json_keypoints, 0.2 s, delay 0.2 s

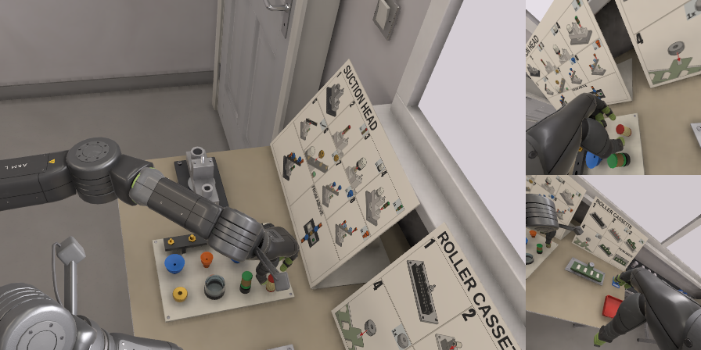R 525 -152 292, 0 0 -100, 100 0 0, 96, tips 15 -12 123, 21 106 124, 4 106 125, -13 107 122, -28 104 102. L 728 151 63, 0 0 -100, -81 -58 0, 21, tips 15 -21 124, 15 -72 125, 6 -43 74, -10 -40 66, -21 -39 59. Base. Camera 567 -392 954, 13 66 -74, 99 -7 11
{"right": {"points": [525.4, -151.7, 412.5, 467.1, -151.8, 292.6, 583.1, -151.7, 292.3], "thumb": [15.0, -12.0, 123.1], "index": [21.1, 105.7, 124.2], "middle": [4.0, 106.2, 125.3], "ring": [-12.5, 106.7, 121.6], "little": [-28.2, 104.4, 102.2]}, "left": {"points": [728.0, 151.3, 183.2, 710.8, 139.2, 63.3, 744.5, 163.3, 63.1], "thumb": [14.9, -21.2, 124.3], "index": [15.3, -72.0, 125.5], "middle": [6.3, -43.4, 74.1], "ring": [-9.6, -40.5, 66.4], "little": [-21.4, -38.9, 59.5]}, "base": [0.0, 0.0, 0.000]}

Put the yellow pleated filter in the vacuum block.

{"right": {"points": [525.9, -151.7, 412.2, 467.5, -151.9, 292.4, 583.5, -151.9, 292.0]}, "left": {"points": [728.4, 150.2, 165.3, 715.8, 141.5, 45.3, 740.1, 158.9, 45.3], "thumb": [15.0, -29.0, 124.3], "index": [14.8, -62.4, 125.5], "middle": [6.3, -43.5, 73.8], "ring": [-9.6, -40.6, 66.4], "little": [-20.9, -38.9, 60.1]}}
